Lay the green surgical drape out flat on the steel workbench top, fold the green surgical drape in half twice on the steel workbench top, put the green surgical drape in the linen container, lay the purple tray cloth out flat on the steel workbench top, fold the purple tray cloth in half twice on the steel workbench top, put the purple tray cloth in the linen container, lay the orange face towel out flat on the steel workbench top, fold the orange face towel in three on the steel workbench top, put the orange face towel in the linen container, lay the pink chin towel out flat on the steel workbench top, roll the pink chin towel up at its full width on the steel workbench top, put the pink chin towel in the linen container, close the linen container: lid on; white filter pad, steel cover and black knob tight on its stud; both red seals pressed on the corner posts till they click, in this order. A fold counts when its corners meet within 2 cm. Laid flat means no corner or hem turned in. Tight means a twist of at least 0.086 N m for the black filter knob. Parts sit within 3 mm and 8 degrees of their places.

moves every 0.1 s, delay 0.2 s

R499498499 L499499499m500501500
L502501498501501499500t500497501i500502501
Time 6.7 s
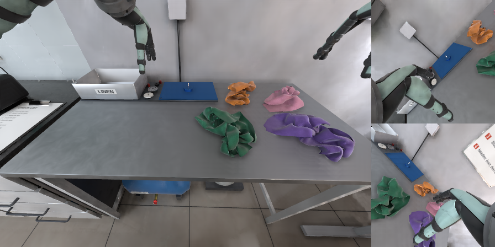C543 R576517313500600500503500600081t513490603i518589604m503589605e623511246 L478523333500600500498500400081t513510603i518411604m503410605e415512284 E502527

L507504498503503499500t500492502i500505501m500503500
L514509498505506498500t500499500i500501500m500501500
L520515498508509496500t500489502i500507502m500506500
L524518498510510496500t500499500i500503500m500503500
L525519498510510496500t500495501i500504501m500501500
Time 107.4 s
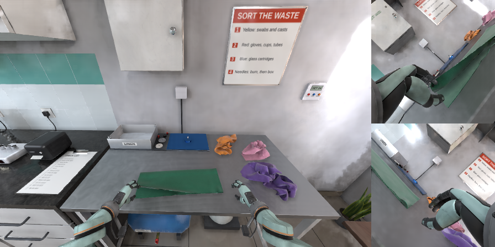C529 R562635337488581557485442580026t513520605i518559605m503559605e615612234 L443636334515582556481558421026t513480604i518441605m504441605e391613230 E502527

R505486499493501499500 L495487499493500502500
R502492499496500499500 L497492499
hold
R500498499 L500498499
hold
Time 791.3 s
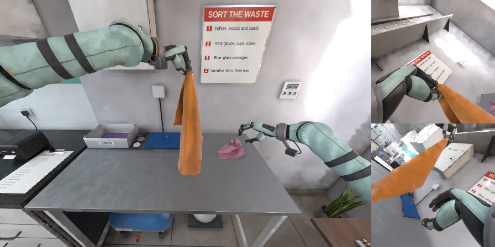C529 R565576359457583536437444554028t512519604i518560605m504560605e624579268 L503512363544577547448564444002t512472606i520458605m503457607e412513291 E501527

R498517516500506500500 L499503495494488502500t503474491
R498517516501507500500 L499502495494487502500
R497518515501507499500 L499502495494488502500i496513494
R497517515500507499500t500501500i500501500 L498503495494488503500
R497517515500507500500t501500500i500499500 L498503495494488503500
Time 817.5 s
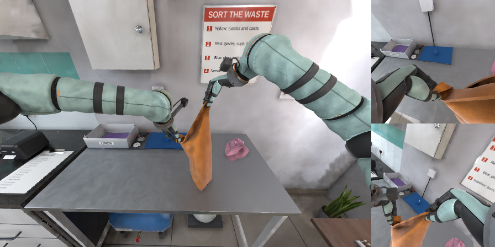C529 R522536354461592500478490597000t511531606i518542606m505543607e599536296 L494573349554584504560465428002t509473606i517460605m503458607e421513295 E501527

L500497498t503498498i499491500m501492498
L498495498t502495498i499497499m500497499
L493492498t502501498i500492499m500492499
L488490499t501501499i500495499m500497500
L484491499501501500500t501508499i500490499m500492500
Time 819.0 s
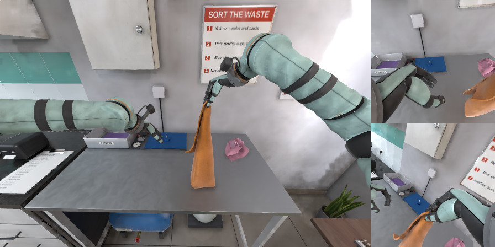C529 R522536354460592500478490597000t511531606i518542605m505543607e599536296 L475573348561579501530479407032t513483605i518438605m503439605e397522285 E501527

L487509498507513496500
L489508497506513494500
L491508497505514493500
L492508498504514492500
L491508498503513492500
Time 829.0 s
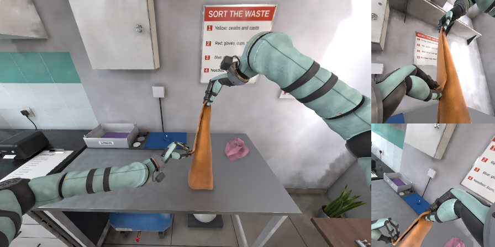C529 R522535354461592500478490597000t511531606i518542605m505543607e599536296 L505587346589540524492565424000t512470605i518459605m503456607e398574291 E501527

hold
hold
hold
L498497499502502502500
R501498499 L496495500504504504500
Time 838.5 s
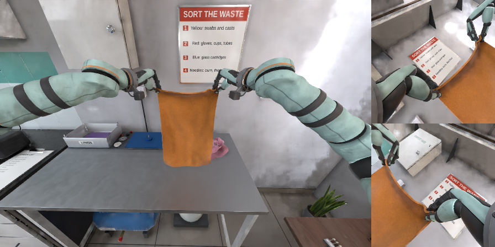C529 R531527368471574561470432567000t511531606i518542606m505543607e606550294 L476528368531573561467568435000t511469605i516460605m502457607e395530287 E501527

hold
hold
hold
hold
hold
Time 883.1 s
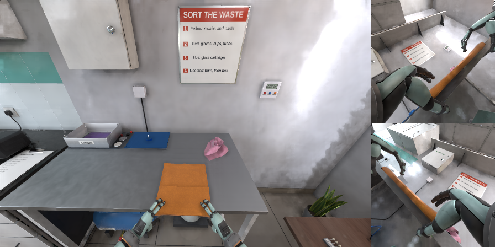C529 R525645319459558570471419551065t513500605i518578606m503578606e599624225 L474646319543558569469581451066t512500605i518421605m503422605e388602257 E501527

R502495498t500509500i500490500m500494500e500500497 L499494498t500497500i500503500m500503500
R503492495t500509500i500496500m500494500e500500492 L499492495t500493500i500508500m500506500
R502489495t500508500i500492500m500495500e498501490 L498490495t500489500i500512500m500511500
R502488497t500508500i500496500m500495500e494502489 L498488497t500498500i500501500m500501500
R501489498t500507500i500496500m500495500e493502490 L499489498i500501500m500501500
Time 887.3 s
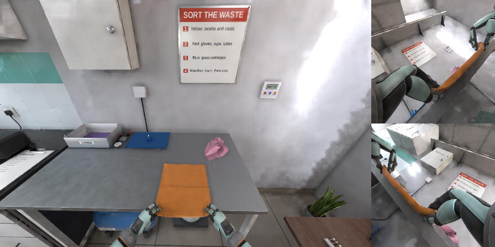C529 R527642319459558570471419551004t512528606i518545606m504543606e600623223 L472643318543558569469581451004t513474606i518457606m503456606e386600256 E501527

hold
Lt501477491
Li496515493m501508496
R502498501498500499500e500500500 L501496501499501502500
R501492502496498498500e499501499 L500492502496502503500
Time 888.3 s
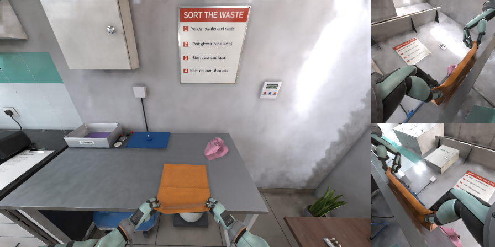C529 R526634321460570559461428558003t511528606i514544606m504542605e614612241 L472636320541571557459570442002t515472606i520458606m504457606e381589262 E501527

R501478512487495493500 L500477512488505507500
R501478514488495493500 L499479513488505507500
R501480516488495493500 L500480515489505508500
R501482518487496493500 L500481518488504508500
R501483520487497493500 L500483520488503507500
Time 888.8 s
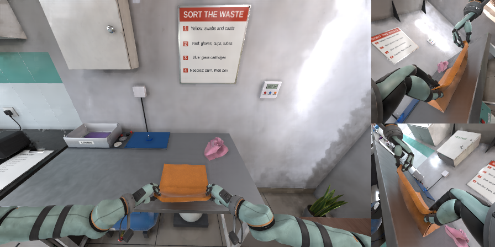C529 R526626327465585540447447567003t512527606i514543606m504542605e621592263 L472626326536585538445552435002t515472606i520458606m504458606e380573271 E501527

R501484521488497494500 L500485521488503507500e518453526
R501486522488498494500 L500487522488502508500e524452527
R500488523488499493500 L500489523489501508500e529452527
R500489523488500493500 L500491523488500508500e536451525
R501492523488502495500 L499494523488498507500e540456523
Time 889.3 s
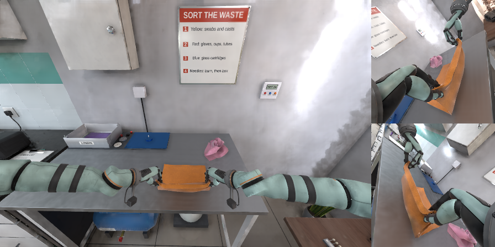C529 R527620338475595517438471573003t512527606i514543605m504542605e618567282 L473620337526595516436529429002t515472606i520457606m504458606e388550285 E501527

R501495521488505497500 L498496522489495505500
R500498519489508499500 L498499520490492503500
R500500518490510500500 L498501519490490502500
R501503517490511500500 L498504517490489501500
R501506516489511500500 L498507516490489501500
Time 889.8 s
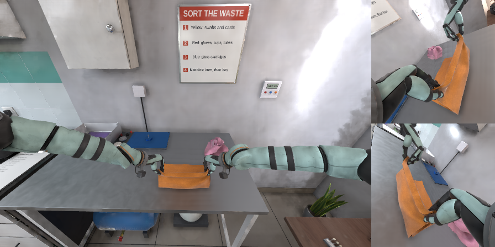C529 R527618349482598498443491582002t512527606i514543605m504542605e607550293 L473617348519598497441509420002t515472606i520458606m504458606e407529295 E501527

R500506513491510501500 L498507514492491501500
R500505509494508501500 L498505510495493502500
R500503504497504500500 L498503504497496502500
R500500501499502500500 L498502500
R499499499
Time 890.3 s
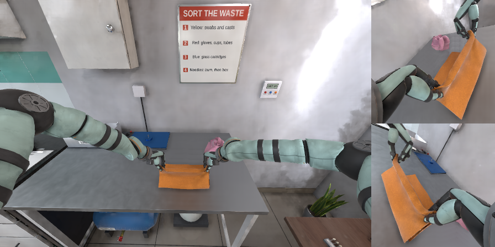C529 R527621356480597485457505590002t512527606i514542605m504542605e600549297 L472621355520597485455496411002t514472606i520458606m504458606e424523301 E501527

L498500499
hold
hold
hold
R500501501499502501500 L498501501499497500500
R500503504498505501500 L498503504498494499500
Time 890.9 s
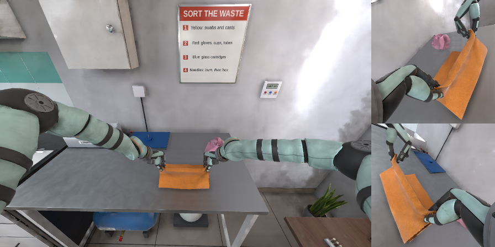C529 R528621356480597485458505591002t512527606i514542605m504542605e600549298 L473621355520597485456495411002t514472606i520458606m504458606e426522302 E501527

R500506507496509502500 L498506507496491498500
R500508509495513504500 L498508509495489497500
R500509510495514504500 L498509509494487497500
R500508510494514504500 L499510509494486497500
R500508509494514504500 L499509509495486497500
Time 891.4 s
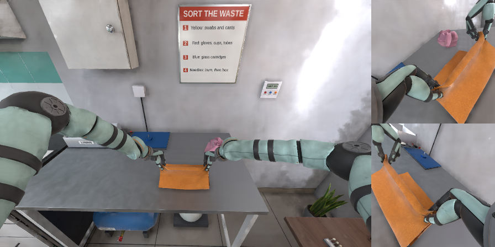C529 R528624360473595482472510595002t511527606i514542605m504542605e598551299 L473624359527594482469490405002t514472606i520458606m504458606e430524303 E501527

R499508507495514504500 L499508508495487497500
R500507507495514504500 L499507507494487497500
R500507507495514504500e490504504 L499507507494486497500
R500507507496514504500 L499507507496486496500
R501506506497514504500 L499507506498485496500
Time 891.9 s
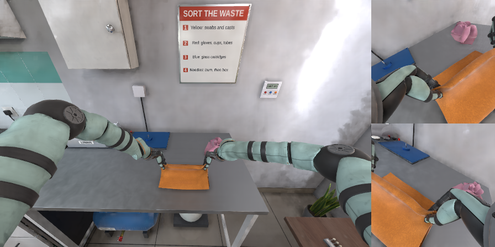C529 R528630365460589480499521598002t510527606i514542605m504542605e593555301 L473629364539589479496479402002t513472606i520458606m504458606e435530306 E501527

R501507505498515504500 L499506505498485496500
R500506504499515505500 L499506504498486495500
R500505504499514505500 L499506504499486495500
R501506504499514504500 L499506504499485496500
R501507504499515504500 L499507504498485496500
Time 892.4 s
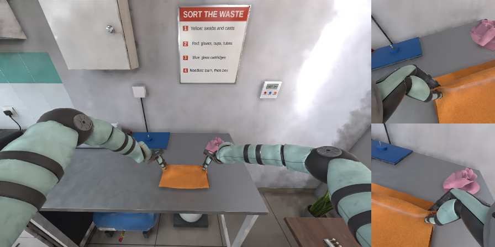C529 R528634368449585488521526594002t510528606i514542605m504542605e591557302 L473634368551585487519474405002t513472605i520458606m504457606e436534307 E501527

R501507504499515505500 L500506504498486495500
R500506504498514504500 L500507504499486496500
R500506503498514502500 L500507504499486498500e501512502
R500505503499511501500 L499505503499489499500e502510502
R499504502500508501500 L499504500499492499500e503506501
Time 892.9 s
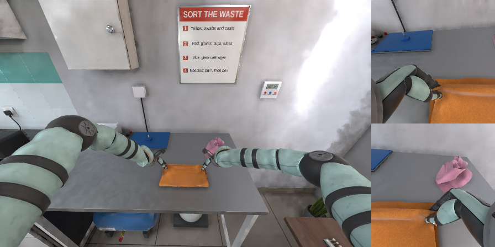C529 R528639371441581500544532584002t509528606i514542605m504543605e589561302 L473638371559581499542469415002t512472605i520458606m504457606e436539308 E501527

L500501499500496499500
L500499499
R500498499500500500500
hold
hold
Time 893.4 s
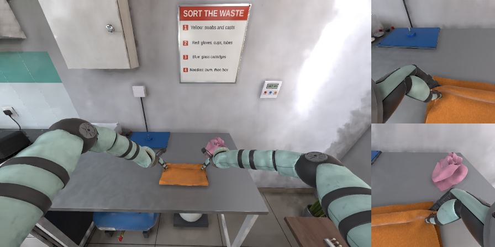C529 R528640372440580506551533579002t509528605i514542605m504543605e587563303 L473639372560580504549467420002t512472605i520458606m504457606e435541309 E501527

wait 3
L499499498
hold
hold
R500499499 L499499499
R500500500t505520494i502490496m500496498 L499500501t502481494i497510496m500505497
R501500503t504508497i502500499m500504499 L500500502t501493498i498499499m499497499
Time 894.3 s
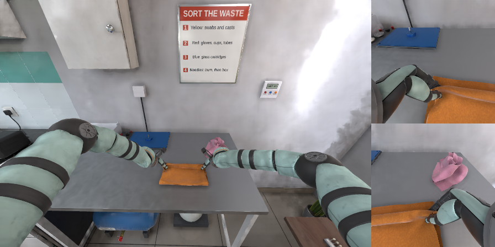C529 R528640372440580505551533579002t509528605i514542605m504543605e587563303 L473639372560580504549467419002t512472605i520458606m504457606e435542309 E501527

R501499505t504505499i503503500m500503500 L500499503t501495499i499498500m499498499e510502501
R500498505t504499499i502507499m500508500 L499499504t501500499i498491499m499492499e510502501
R501497505t504502499i502504499m500503500e494499502 L498497505t502496499i499495499m500498500e509502501
R504497504t503496499i502509498m499508499e494499502 L496497505t502501498i498487498m500493499e501503500
R507495504t502498499i501506499m500502500e497498500 L493495504t502499499i499493498m500499500e492504500
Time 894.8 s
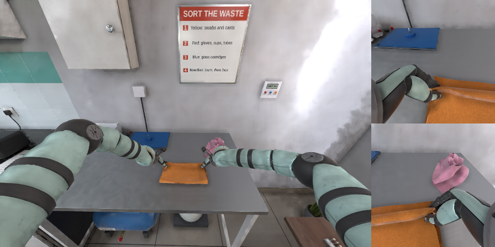C529 R529640375440580505551533579008t512528605i517548605m504549606e586563303 L472640375560580504549467420007t511472605i518453606m503452605e438542309 E501527

R509496501t501492499i500509500m500506500e503501499 L490495500t501506499i499489497m500494500e485505499
R511494500t499496500i499503501m500503500 L488494499t500505500i500498500m500497500
R512492499t499493501i499505501m500506500 L488492498t499509500i501496501m500492500
R513489499500499499500i500502501 L488489498500501501500i501498502e476503496
R510489499502495496500 L491489497502505504500e477502495
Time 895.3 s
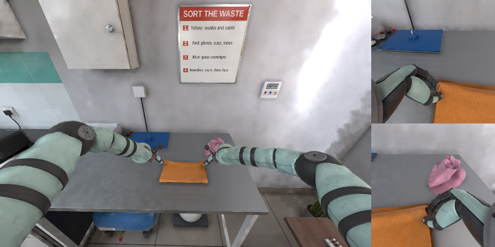C529 R534638377440580506552533579022t514522604i518558605m503556605e588562303 L467637377560580504549467420020t513476604i517442604m503445605e432543308 E501527

R506489498503490493500 L493490496504510506500t500502501e483501496
R504490497504488492500 L496490496504512507500e486502497
R503489497504488492500 L497489496504512508500e486501496
R503489496504488492500 L497489495504512508500e487501496
R502489495504488492500 L498489494504511508500e489499496
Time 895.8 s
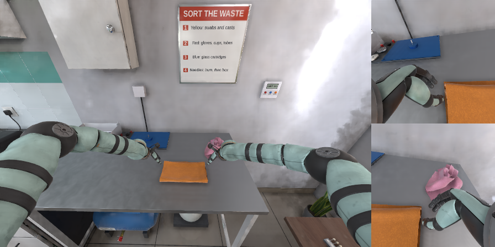C529 R538633377448586501542524587028t513519605i518559606m504559605e591558302 L463633377552585500540476411028t512481605i518440605m503440605e424542306 E501527

R501489494504489492500 L499490493505511508500e490499496
R501491493503489492500 L500491493504511508500e489502496
R500491494503491494500 L500492494503509506500e493500497
R500495495502494496500 L500495495502506504500
hold
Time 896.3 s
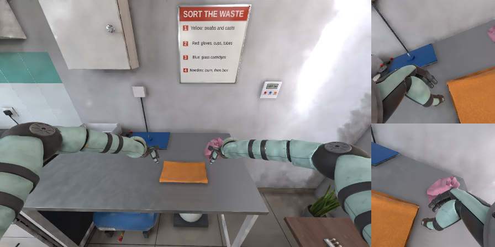C529 R539629375462592498525512596028t513519605i518559606m504559605e593553301 L462628374538593497523488403028t512481605i518440605m503440605e417541304 E501527

R500498498 L501499497500501500500
hold
hold
R500498498502498499500 L500498497502502501500
R499498496504495497500 L500497496504504503500i500501500
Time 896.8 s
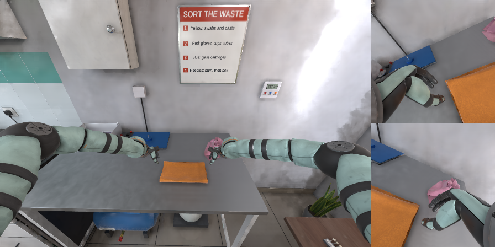C529 R539628374464593498522511597028t513519605i518559606m504559605e593552301 L462628374535593497519490402028t512481605i518440605m503440605e416541303 E501527

R498498495506493495500 L501497495506507505500
R497498494508491494500 L502498494508510506500
R497497494509489493500 L503498494509511506500
R496497495509489493500t500501500 L504498494509511506500m500501500
R494497496509489493500 L505498494509511507500
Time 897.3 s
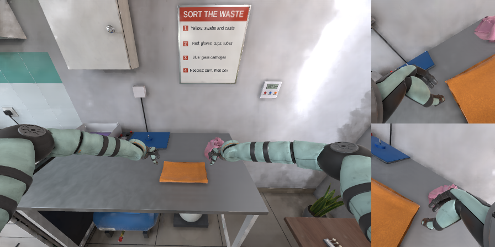C529 R538628373472596504510499600028t513519605i518559606m504559605e595552300 L462627372528596503507501400028t512481605i518441605m503440605e413542302 E501527

R494498496509489493500 L505498495510510507500
R494499495509489493500 L506498496510510506500
R493499495509490493500i500499500 L507498496509511506500
R493498496510490493500 L507499496509511507500
R492498497510489494500 L507499497510511506500
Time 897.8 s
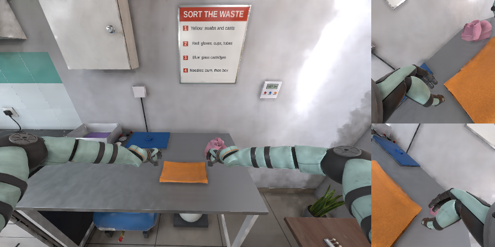C529 R535627372485597517485480597027t513520605i518559606m504559605e597555299 L465627371516597517483520404027t512481605i518441605m503441605e408548300 E501527

R492499497509489496500 L507499497510511504500
R491501497510489498500e501511499 L508501497510510502500e496515498
R488504499511490501500e502520497 L512504498510510498500
R485508499511490504500 L517508500511511495500
R484512499511490506500 L518512500511510494500
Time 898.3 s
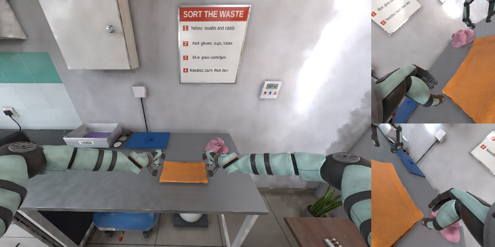C529 R530627372487594532466466588027t513520605i518558606m504559605e598559299 L469627371514594531464534413027t512481605i518441605m503441605e406553299 E501527

R485513500511490506500 L516514500511510494500
R489513499510491506500 L512513499510509494500
R494513498509492505500 L506513498509507495500
R498512498506496503500 L502512498506504496500
R500511498 L500510498502502498500
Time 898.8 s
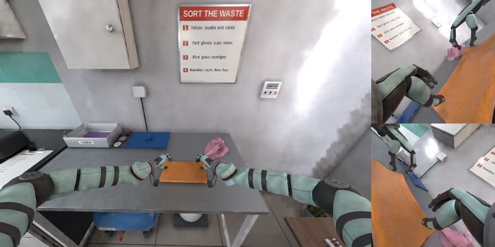C529 R522634372470584546455445571027t513520605i518558606m504559605e599582292 L477635371530584545453554430027t512481605i518441605m503441605e403578293 E501527

R501507499 L500507499
R500504499 L500503500
R500502499 L500501499t500499499
Rt499499500 L501500499
Lt500501500
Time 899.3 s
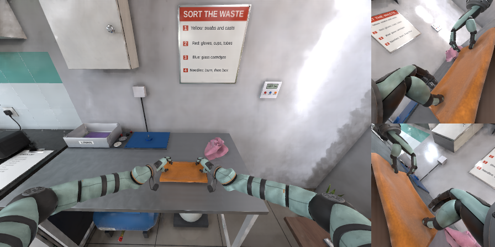C529 R522638372469583547455444569026t513521605i518558606m504559605e598588290 L477639372532583546453556432026t513480605i518441605m503441605e404584291 E501527

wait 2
Rt500498500
Lt500502500
Rt500497500
L500500499t500503500
R500500499 Lt500503501
hold
Rt500497500 Lt500504501
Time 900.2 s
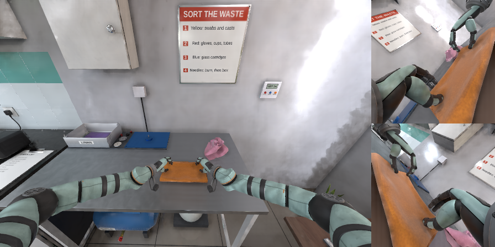C529 R522638372469583547455444569026t513521604i518558606m504559605e598588290 L477639372532583546453556432025t513479604i518441605m503441605e404585291 E501527

hold
R500499498t500496501 L501499498
R500499495 L501499495
R500499492 L500499491t501505501
R500499489t500495501 L500499489
R499499487 L500499487
R499499487 L499500487t501505501
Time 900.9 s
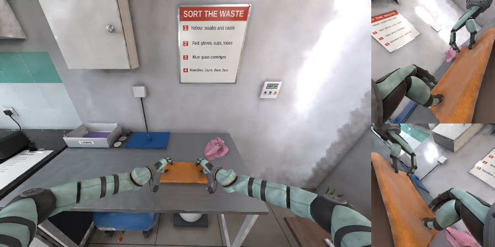C529 R522638371469583547455444569025t513521604i518558606m504559605e599589289 L477639370532583546453556432025t512479604i518441605m503441605e403585290 E501527

R500500488 L500500488
R500500488 L500500488
R499499488 L500500488
R499500488 L499499488
R500500488t500495501 L500500487
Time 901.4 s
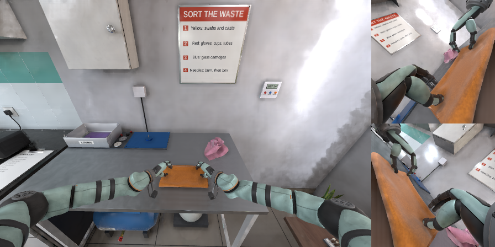C529 R522638364469582547455443569026t512520604i518558606m504559605e602589287 L477639364532583546453556432026t513480605i518441605m503441605e400584288 E501527

R500499487 L500500487
R500499487 L500499488
R500500488 L500500488t500505500
R499500488t501495500 L500500488
R499500488 L499499488
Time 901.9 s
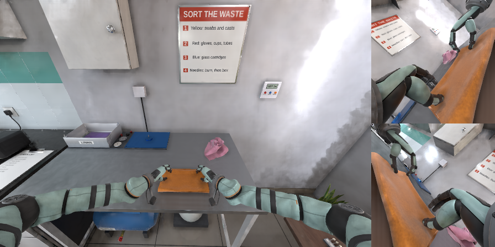C529 R522638358469582547455443569027t512520605i518558606m504559605e605590284 L477639358532583546453556432026t513480605i518441605m503441605e397584286 E501527

R500499488 L499500488
R500499488 L500500488
R500500487 L500499487
R500500487 L500499487t500505501
R500499488 L500500488
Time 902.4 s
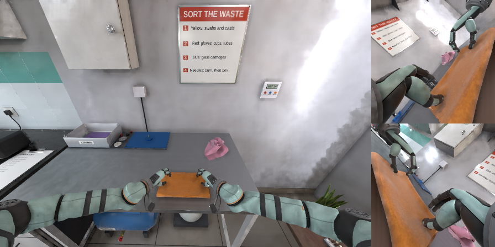C529 R522638352469582547455443569027t513519604i518558606m504559605e607591281 L477639352532583546453556432026t513480604i518441605m503441605e394585283 E501527

R499500488 L500500488
R499500488 L500500488
R500500488t501496501 L499500488
R500500487 L499500487
R500500487 L500500487t501505500
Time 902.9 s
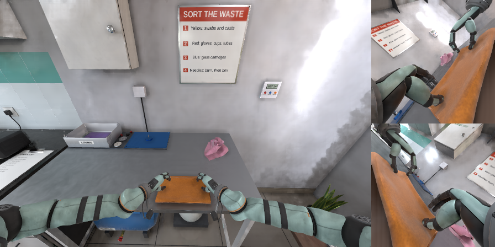C529 R522638346469582547455443569027t513519604i518558606m504559605e609592278 L477639345532583546453556432027t512480605i518441605m503441605e392586280 E501527

R499499488t500496501 L500500488
R500500488t500496500 L500500488
R500500487 L500500488
R499499488 L499500488t501504501
R499500488 L500500487
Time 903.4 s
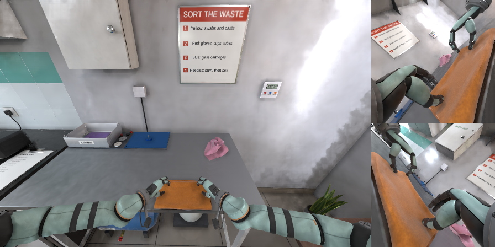C529 R522638340469582547455443569027t513520605i518558606m504559605e611594275 L477639339532583546453556432027t513481604i518441605m503441605e390587277 E501527

R500500488 L500500488
R500499490 L500500490
R500500493 L500500493
hold
hold
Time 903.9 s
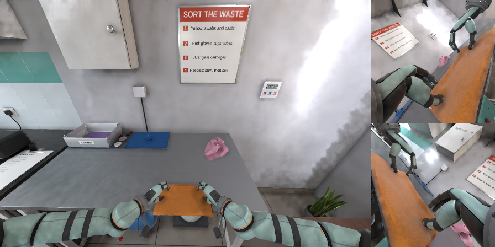C529 R522638334469582547455443569027t513520604i518558606m504559605e613595272 L477639333532583546453556432026t513480604i518441605m503441605e388588274 E501527

Rt500496501 Lt500504501
hold
R500498499i500501500 L499499499t500505501
R500495499501501500500 L499496499501498500500
R500492498501502501500t501495501i500502500m500501500 L499492499502497499500t500506500i500499500m500499500
R501487497502504501500 L499487498502495499500t500506500
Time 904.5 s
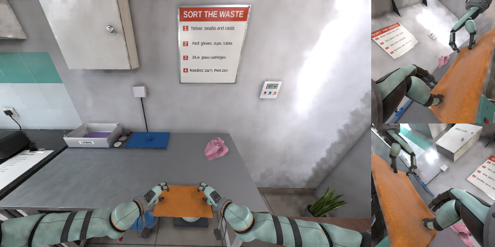C529 R522638334469582547455443569027t513519605i518559606m504559605e613595272 L477639333532583546453556432026t513480605i518441605m503441605e388588274 E501527

R501483495503506501500t500495500i500502500m500502500 L499484495503493498500t500506500i500497500m500497500
R501485491504506502500t500498500i500503500m500503500 L499486491505494497500t500502500i500497500m500497500
R501489486506504503500t499501499i500502500m500502500e501509487 L499488487506497497500t500500499i500497500m500496500
R500492476507501504500t500498500i500505500m500505500e504511481 L500491476506499497500t500501499i500495500m500495500e495508484
R500494467507500504500t500500499i500502500m500502500e505513474 L500493467507499496500t500500499i500497500m500497500e494510479
